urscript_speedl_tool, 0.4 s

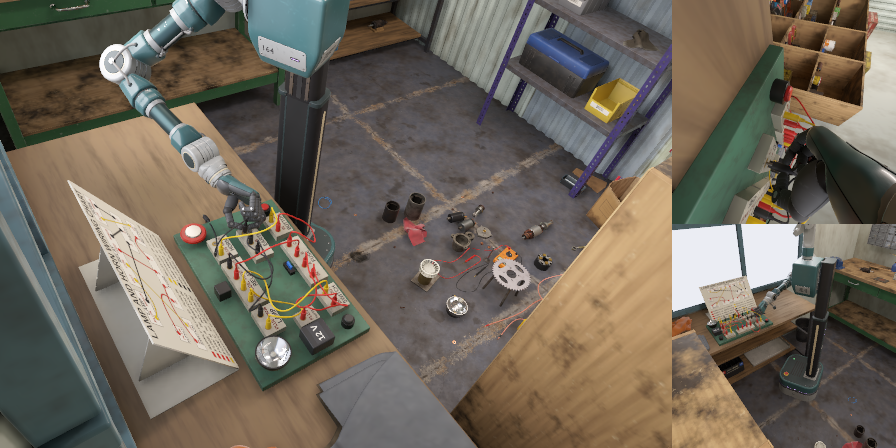R -94 944 801, 14 45 -88, 99 0 15, 2, tips 18 34 107, 19 59 108, 7 43 74, -10 40 66, -21 39 60. Base. Camera 1791, 10 74 67, 99 -14 0

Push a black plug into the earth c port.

speedl(in_tool([0.000, -0.001, 0.001, 0.00, 0.00, 0.00]), a=5)
rq_move(255)
set_thumb([0.002, 0.016, -0.012])
set_index([0.003, -0.017, -0.011])
set_middle([0.000, 0.000, -0.007])
set_ring([0.000, 0.001, -0.006])
set_little([0.002, 0.000, -0.006])
set_base([0.000, 0.000, 0.000])
